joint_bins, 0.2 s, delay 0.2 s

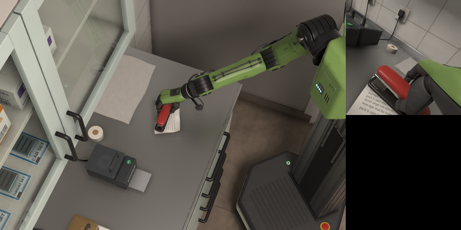R joints 0 24 83 -37 41, 520 -370 34, 25 0 -97, 86 -47 22, 14, tips 15 29 123, 21 61 124, 3 54 126, -12 53 121. Torso joints 926. Camera 927 642 2065, -19 -43 -88, -92 40 0

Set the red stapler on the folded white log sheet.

129 128 127 127 128 2 128 128 128 128 128 128 128 128 128 128 128 128 128
